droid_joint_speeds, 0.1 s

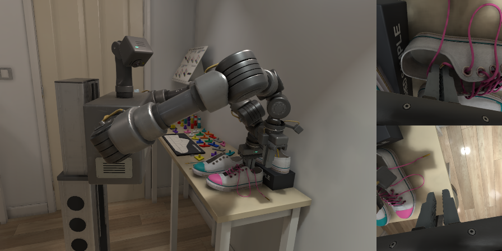R joints 123 16 -116 86 -71 35 -32, 568 -141 181, -2 10 -99, 21 -97 -10, 12. L joints 113 -12 -126 69 -74 32 85, 572 42 72, 1 22 -97, -98 -17 -5, 3. Torso joints 608. Base. Camera 228 -906 507, 7 97 -25, 100 -6 4

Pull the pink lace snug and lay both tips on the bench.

[-0.13, -0.07, 0.11, -0.12, -0.07, -0.10, 0.83, 0.89, 0.23, 0.43, 0.34, 0.45, 0.09, -0.15, 0.16, 0.94, 0.001, 0.000, 0.000, 0.00]
